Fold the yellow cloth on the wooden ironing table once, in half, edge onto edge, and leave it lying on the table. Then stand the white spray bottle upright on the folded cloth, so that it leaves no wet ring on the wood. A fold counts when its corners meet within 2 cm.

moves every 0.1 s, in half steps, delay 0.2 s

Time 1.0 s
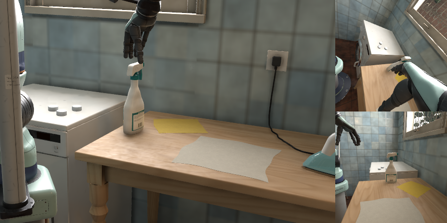C515 R479541545500600500460500592096t515488623i521606624m504606625r487607622l472604602e399485519

hold
R506504509
R514510522500502500500t500501500i500499500m500499500r500499500l500499500
R528522544500504500500t500504501i500498501
R542534566500506500500t500508502i500496501m500497500r500499500
R556544588500508500500t500506502
R565552602500510500500t500502501i500498501r500498500l500500501
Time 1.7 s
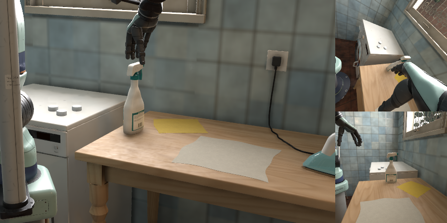C515 R481542548500600500461500592096t515490623i521604625m504606625r487606622l472603603e401485519

R570554610500510500500t500498499i500501500m500499500r500498500
R570556611500510498500i499500500m500499500r500499500l500500501
R571556613502510498500t500501500i500498500r500498500l500497502
R573556613502510498500t500501500i500499500m500499500r500499500l501500500
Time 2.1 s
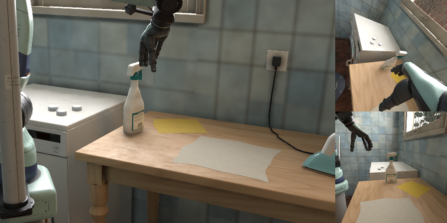C515 R491550563499600500465500594093t515494625i521602625m504603625r488604622l472603603e412486521

R573558613502510500500t500503501r500497500l500498501
R573558615502510500500t500508501i500498501m500498500r500496500l500497501
R573558615502510498500t500502500i500499500m500499500r500497500
R573556615502510498500t500505501i500496501m500498500r500497500l500498501
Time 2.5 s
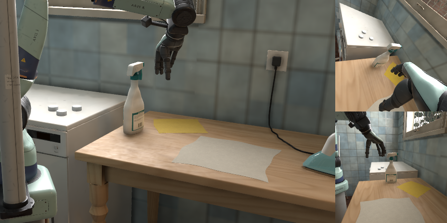C515 R502559581500600500470500595091t515495625i521601625m504602625r488602622l472602604e426490526

R573556613500512498500t500499500i500501500e584554552
R573556613500512500500t500508501i500497501m500496501r500498500l500498501
R573558613500512500500t500498499i500498499m500496500l500501500
R573558615502510498500t500498499i500499499m500496500r500498500l500499501
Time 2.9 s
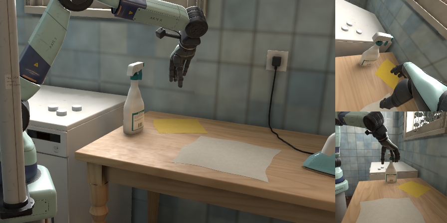C515 R514568600500600500476500597084t515500626i521599626m504600625r488598622l472598605e440498535

R570556610502510498500i500500499l501500500
R567552602502510498500t500499500i500501500l500497501
R556544586t500506501i500497501m500498500r500499500
R542534566502506498500t500499500i500499500m500500499
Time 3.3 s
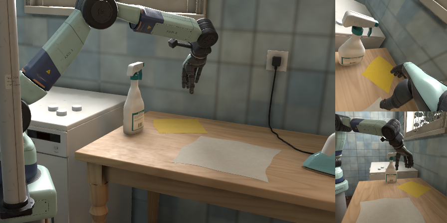C515 R526577618499600499481500598082t515499625i521597626m504596625r488596622l472597606e453510545

R528522542t500504500i500498500m500499500
Rt500510500i500496500m500497500
Rt500516500i500493501m500495500
R502500502500500500500t500495499i500503499m500501500
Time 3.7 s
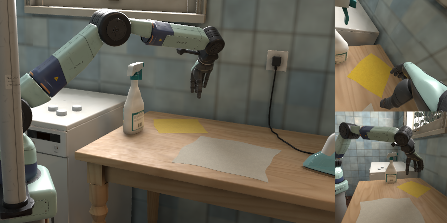C515 R533583630500600500485500599078t515501625i521595626m504595625r488595622l472595607e461521554

R500500500t500489499i500503499
Rt500488499m500503500
R498502502t500496500i500499500m500499500r500499500l500499501
R494510509m500499500
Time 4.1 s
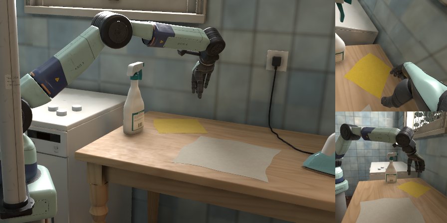C515 R534584631500600500485500599074t515504625i521594626m504594625r488595622l472595607e461522554

R483524521t500501500r500496500l501497501
R470542538t500508500i500497500m500498500
R459560554t500503500i500496500m500495500r500495500l500496501
R449574566t500503500i500496500m500495500r500495500l500496501
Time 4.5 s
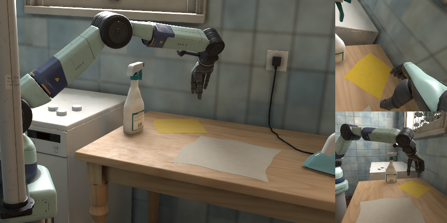C515 R533585632500600500485500599078t515500625i521593626m504593625r488593622l472594608e461523555

R444582573t500503500i500496500m500495500r500495500l500494501
R445584571500498500500i500496500m500495500r500495500
R454580563t500503500i500496500m500495500
R468578548t500503500i500496500m500497500
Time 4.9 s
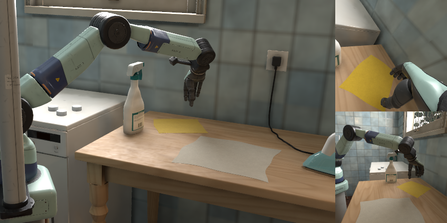C515 R526596642500600500485500599067t515505625i521588626m504588625r488587622l473588609e459524559

R478574536t500499500i501500500m500499500
R488564524t500506500i500497500m500498500
R495550515t500499500i500501500m499500500
R499530508t500505500i500497500m500498500
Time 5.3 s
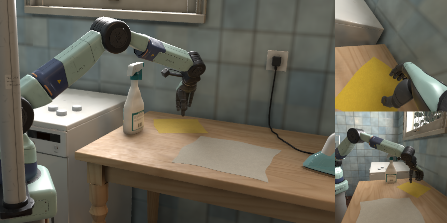C515 R520609651500600500485500599060t515509625i521584626m504584625r488584622l473585609e459528565

Rt500499500i500500499m500501500
R500504502i500499500
Ri500501500
hold
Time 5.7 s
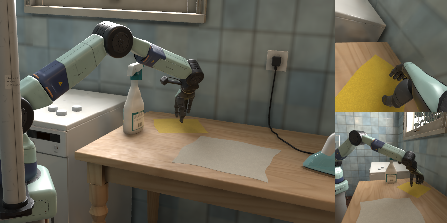C515 R519615653500600500484500599056t515511625i521582625m504582625r488584622l473585609e460531566

hold
R500506500
R500516500
R498524500
R498528500
R498522500
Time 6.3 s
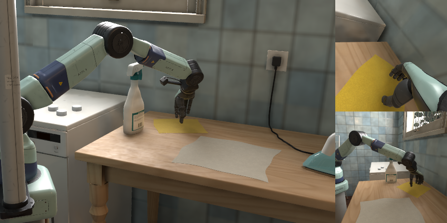C515 R519616653500600500485500599058t515510625i521583625m504583625r488584622l473585609e461531566

hold
hold
hold
R500502500
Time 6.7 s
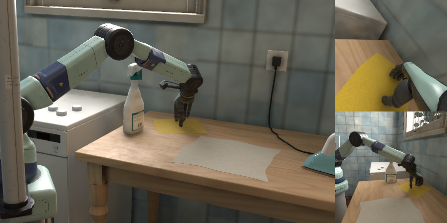C515 R519620653500600500485500599058t515510625i521583625m504583625r488584622l473585609e461532567

R500504500
R500506500
R500506500
R500506500
R500508500
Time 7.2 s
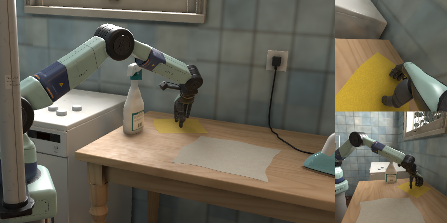C515 R519620653500600500485500599058t515510625i521583625m504583625r488584622l473585609e461533567

R500508500i500499500m500499500r500499500l500499500
Rt500504499i500495500m500495500r500495500l500495500
R500508498l500495500
Rt500505500i500495500m500495500r500495500l500495500
Rt500505500i500495500m500495500r500495500l500495500
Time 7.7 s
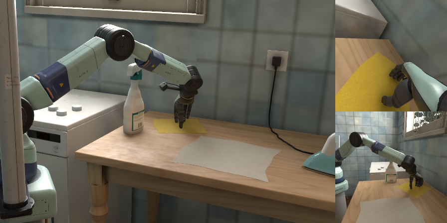C515 R519621653500600500485500599057t515510625i521582625m504582625r488582622l473583609e462533567

R500506498i500495500m500495500r500495500l500495500
Rt500505500i500495500m500495500r500495500l500495500
Rt500505500i500495500m500495500r500495500l500495500
Rt500505500i500495500m500495500r500495500l500495500
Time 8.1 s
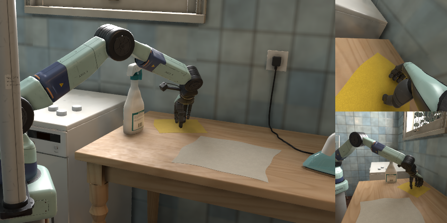C515 R519621653500600500485500599047t515515624i521577625m504576625r488575622l473576609e462533567

Rt500505500i500495500m500495500r500495500l500495500
Rt500505500i500495500m500496500r500495500l500495500
Rt500505500i500495500m500495500r500495500l500495500
Rt500505500i500494500m500495500r500495500l500495500
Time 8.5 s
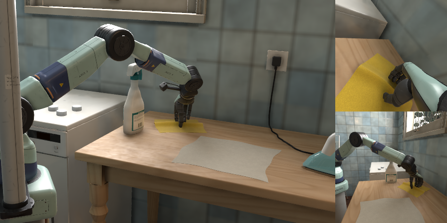C515 R519621653500600500485500599037t515518624i521572625m504570625r488569622l472570609e462533567

Rt500506500i500494500m500495500r500495500l500495500
Rt500506500i500494500m500495500r500495500l500495500
Rt500506500i500494500m500495500r500495500l500495500
Rt500506500i500494500m500495500r500495500l500495500
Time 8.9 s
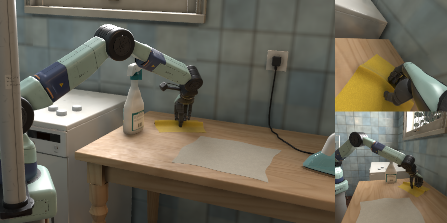C515 R519621653500600500485500599027t515523625i521566626m504564625r488563622l472564609e462533567

Rt500507500i500494500m500495500r500495500l500495500
Rt500507500i500493500m500495500r500495500l500495500
Rt500507499i500493499m500495500r500495500l501495500
R500506498t500507499i500493499m500495500r500495500l501495500
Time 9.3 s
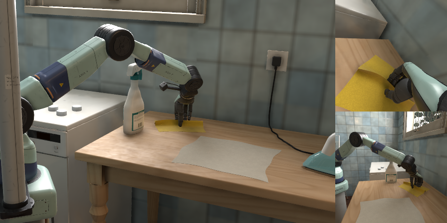C515 R519621653500600500485500599014t515529625i521559626m504557625r488556622l472557609e462533567

Rt500506500i500494499m500495500r500495500l500495500
Rt500505500i500495499m500495500r500495500
R500506500t500506500i500495499m500495500l500498500
Rt500504499i500498499m500499499
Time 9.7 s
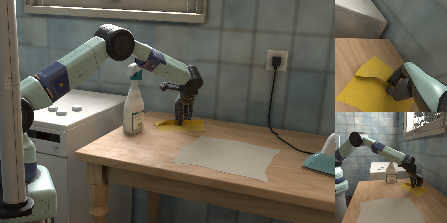C515 R519621653500600500485500599001t515535625i521552626m504551625r488550622l472551609e462533567

Rt502517494i499491496m501495497
Rt503530487i498484493m501491495
Rt505537482i498481491m501489494
Rm501490495
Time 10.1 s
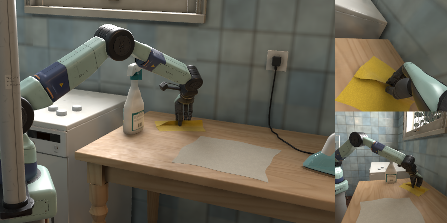C515 R519621653500600500485500599000t515535625i521550625m504549626r488547622l472549609e462533567

hold
hold
Rt504536483
hold
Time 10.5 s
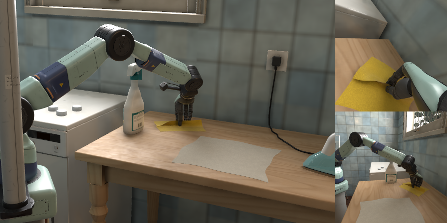C515 R519621653500600500485500599000t515536625i521550626m508549626r488547622l472549609e462533567

hold
R493500507
R487496517
R481494530
R479496540
R479496542
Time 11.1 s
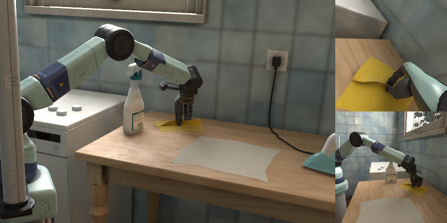C515 R518621654500600500485500599000t516537625i521550626m508549626r488547622l472549609e461533567

R479498540
R484498533
R488494524502500500500
R495470505516500501500
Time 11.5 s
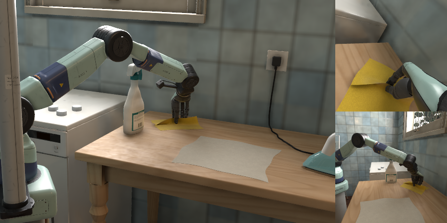C515 R515620660500600500484500599000t515537625i521550626m508549626r488547622l472549609e460534571

R498442488529500505500
R504422477534500506500
R503418473531500505500
R506420454534500506500
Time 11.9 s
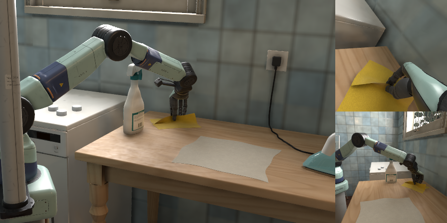C515 R514616662499600506485494599000t516537625i521550626m508549626r488547622l472549609e460532569

R511430427542500507500
R519470391550500509500
R520514371552500509500
R521550368542500507500
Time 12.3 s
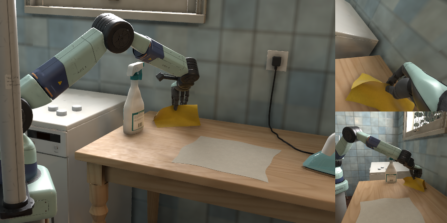C515 R514603657496597526485474595000t515537625i521550626m508549626r488547622l472549609e463524555

R518566381529500505500
R515570400
R513568414
R510556431
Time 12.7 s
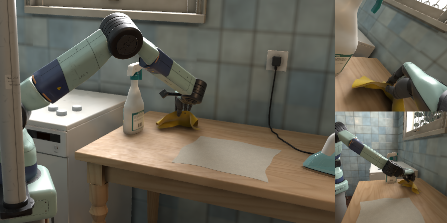C515 R518607637493587548486451586000t515537625i521550626m508549626r488547622l472549609e472526531

R509542448496500501500
R504526467
hold
R501506494
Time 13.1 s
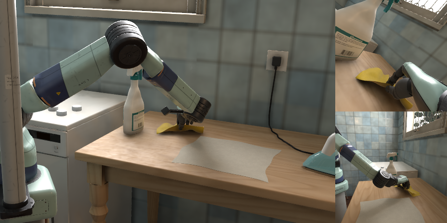C515 R519617625492586551487449585000t515537625i521550626m508549626r488547622l472549609e475530523

hold
hold
hold
hold
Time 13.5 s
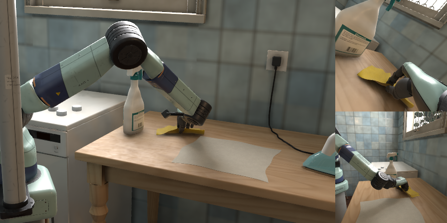C515 R520619623492587549487450586000t515537625i521550626m508549626r488547622l472549609e476530522

hold
hold
R500496500t504533485i499482492m497490495r500501500l500501500
R500494500t502521491i500493497m496497497r499505500l499504500
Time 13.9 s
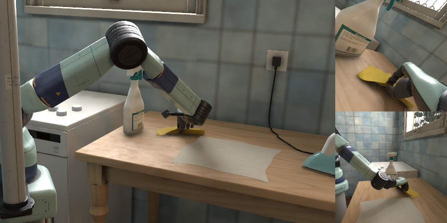C515 R520619623492587549487450586000t515537625i521550626m508549626r488547622l472549609e476530523

R500492500t500496499i501512501m497510499r499519501l499515501
R500492500t500487500i501517501m498522502r499521500l500520500
Rt500483500i500517500m499519500r501515499l500514500
R500494500t500496500i500503499m499503499r501500499l501502499
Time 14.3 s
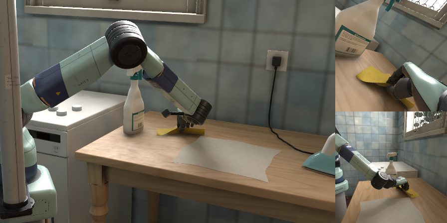C515 R520618623492587549487450586000t515539624i521553626m505552625r487554622l471554610e475530523

R501486494t500496500i500504499m500502499r501503500l501505500
R502472487t500497500i500504499m500503499r500505500l501506500
R504454479m500505500
R506442475t500497500i500503500m500503500r500504500l500504500
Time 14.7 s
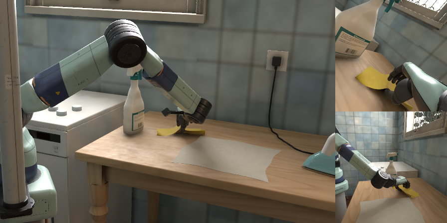C515 R520617623492587549487450586024t515527624i521566626m504566625r488566622l472567609e475529522

R507438472498500500500t500498500i500502500
R510436474494500499500t500495500i500504500m500504500r500504500l500505500
R513440479483498497500i500504500m500504500
R515442483473498495500t500495500i500505500m500505500r500505500l500505500
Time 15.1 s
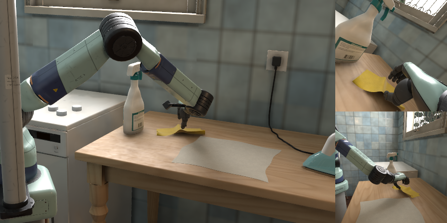C515 R521609619492587549487450586034t515522624i521572625m504572625r488573622l472575610e471524520

R518440489462500494500t500495500i500505500m500505500r500505500l500504500
R521440490458500493500t500495500i500505500m500505500r500505500l500505500
R523438490456500494500t500494500i500505500m500505500r500505500l500505499
R525438490456500494500i500505500m500505500r500504500l500504499
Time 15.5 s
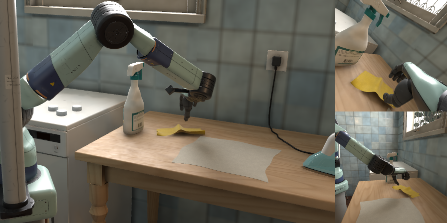C515 R523599616494592538485461591046t515516624i521578625m504578625r488578622l472580610e465516524

R523442490458502493500t501495500i500505500m500505500r500505500l500505500
R521448492462502492500t501495500i500504500m500505500r500505500
R515460495471500495500i500503500m500503500l501500500
R511472496477500496500t500498500l501500500
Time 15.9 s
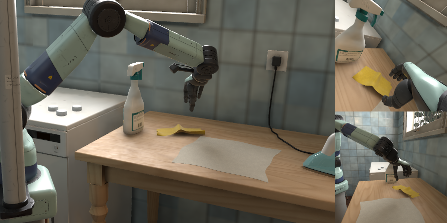C515 R527590613497599515485484598058t515510624i521584625m504584625r488584622l472587609e459511533

R506484497
R504492499
hold
hold
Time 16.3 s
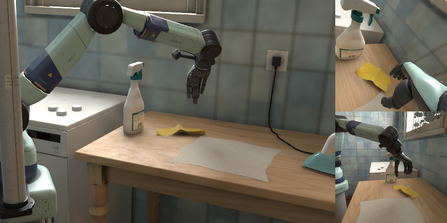C515 R529584612500600501485499599065t515507624i521587625m504587625r488587622l473589609e456510538

hold
R503512506t500502500i500499500r500499500l500499500
R508526513t500501500r500496500l500497500
R517548525t500507500i500496500m500498500
R525566536t500505500i500495500m500495500r500496500l500497500
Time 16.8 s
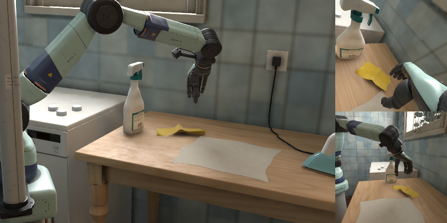C515 R529584612500600500485500599065t515507624i521587625m504587625r488587622l473588609e457511539

R532584545t500505500i500495500m500495500r500496500l500496500
R537594548t500504500i500495500m500495500r500495500l500496500
R535594547t499500500i500499500m500498500r500496500l500496500
R530588541t500506500i500497500m500498500
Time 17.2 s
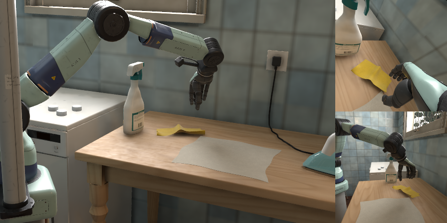C515 R533593617500600500485500599054t515512624i521581625m504583625r488582622l473584609e462517543

R522574531t500502500m500497500
R514564520t500507500i500496500
R506556509t500499500i499500500m500499500
R503552504t500499500m500499500
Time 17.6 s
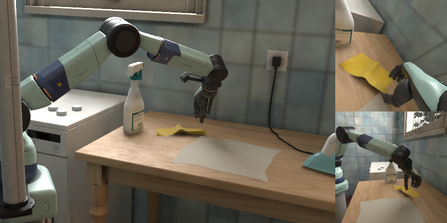C515 R538608624500600500485500599047t515517624i521578625m504579625r488578622l473580609e469528548

R500548502i500501500
R500540500
R500528500
hold
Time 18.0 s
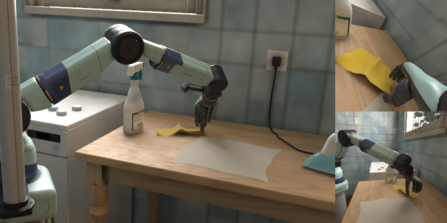C515 R539616625500600500485500599045t515517624i520578625m504577625r488578622l473580609e471533550

hold
Rt500505500i500495500m500495500r500495500l500496500
hold
Rt500505500i500495500m500495500r500495500
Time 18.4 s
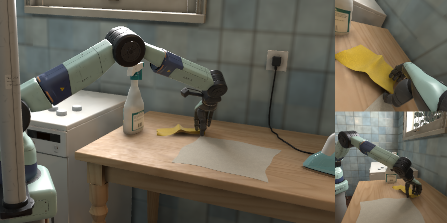C515 R539620625500600500485500599045t515517624i521577625m504577625r488578622l473580609e472534550

R500500500t500504500i500495500m500495500r500495500l500496500
Rt500504500i500495500m500495500r500495500
Rt500504500i500495500m500495500r500495500l500496500
Rt500504500i500495500m500495500r500495500l500496500
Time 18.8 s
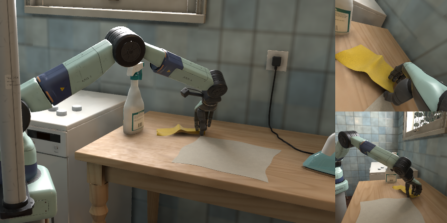C515 R539620625500600500485500599033t515522624i521571625m504571625r488572622l473575609e472534550

Rt500505500i500495500m500495500r500495500l500496500
Rt500505500i500495500m500495500r500495500l500495500
Rt500505500i500495500m500494500r500495500l500495500
Rt500505500i500495500m500494500r500495500l500495500
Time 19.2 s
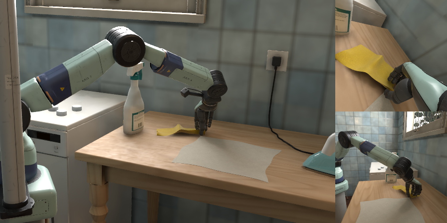C515 R539620625500600500485500599022t515527625i521564625m504564626r488565622l473570609e472534550

Rt500505500i500495500m500494500r500495500l500494500
Rt500505500i500495500m500494500r500495500l500494500
Rt500505500i500495500m500494500r500494500l500494500
Rt500505500i500494500m500494500r500494500l500494500
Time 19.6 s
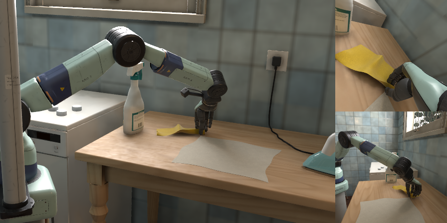C515 R539620625500600500485500599009t515534625i521558626m504557626r488559622l472563610e472534550

Rt500505500i500494500m500494500r500494500l500494500
Rt500506500i500494499r500494500l500494500
Rt500509499i500494498m500496499l500494500
Rt500512496i499493497m501495497
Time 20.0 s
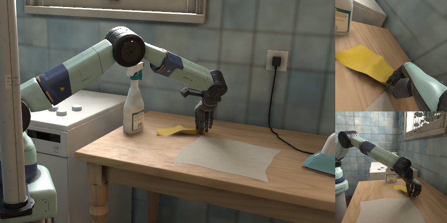C515 R539620625500600500485500599000t515537625i521553626m504551626r488552622l472555610e472534550

Rt502525490i498486494m501491495
Rt503535483i498480491m501487493
Rt504537482i498479491
hold
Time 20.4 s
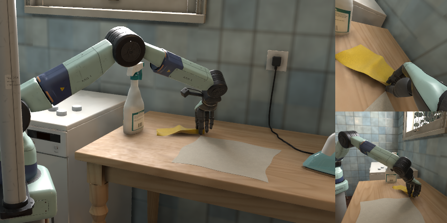C515 R539620625500600500485500599000t515537626i521552626m504551627r488548622l472549610e472534550

hold
hold
R503500493515500503500
R506500487529500505500
